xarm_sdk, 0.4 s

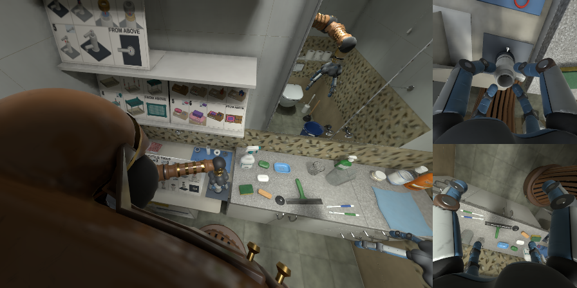R 389 -506 478, 0 0 -100, 0 100 0, 195, tips 0 -110 179, 109 0 179, 0 109 179, -109 0 179. L 412 230 140, 0 0 -100, 98 -19 0, 59, tips 0 40 178, 39 0 178, -1 -39 179, -39 0 178. Base. Head 33 54. Camera 96 38 1122, 49 32 -81, 54 -84 0
right.set_servo_cartesian([388.9, -506.4, 477.9, 179.9, -0.1, 179.9])
right.set_gripper_position(850)
right.move_thumb(0.0, -109.6, 178.9)
right.move_index(109.4, -0.1, 179.0)
right.move_middle(0.0, 109.4, 179.0)
right.move_ring(-109.4, -0.1, 179.0)
left.set_servo_cartesian([412.0, 229.9, 139.9, -179.8, 0.2, 78.8])
left.set_gripper_position(257)
left.move_thumb(0.0, 39.6, 178.5)
left.move_index(39.4, -0.2, 178.4)
left.move_middle(-0.6, -39.2, 178.8)
left.move_ring(-38.9, 0.4, 178.4)
base.move(0.0, 0.0, 0.0)
head.move(32.9, 54.1)

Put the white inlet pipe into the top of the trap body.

right.set_servo_cartesian([388.2, -506.6, 478.0, 179.9, -0.1, 179.9])
left.set_servo_cartesian([411.0, 229.4, 150.5, -179.6, -0.1, 122.6])
left.set_gripper_position(259)
left.move_thumb(0.0, 39.7, 178.5)
left.move_index(39.7, -0.3, 178.3)
left.move_middle(-0.9, -39.6, 178.3)
left.move_ring(-39.0, 0.5, 178.1)
